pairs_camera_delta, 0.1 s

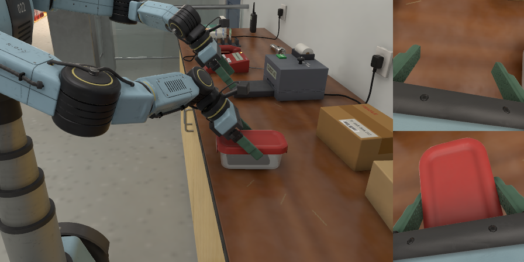R 141 30 886, 70 64 31, 0 44 -90, 97. L 101 -161 1067, 64 69 32, -5 46 -89, 110. Camera 485, 0 -89 -45

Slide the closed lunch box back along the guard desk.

R: position x=+4 y=+15 z=-30 rotation rx=+0.0 ry=-2.2 rz=-1.1 grip=-10 | L: position x=+0 y=+0 z=+0
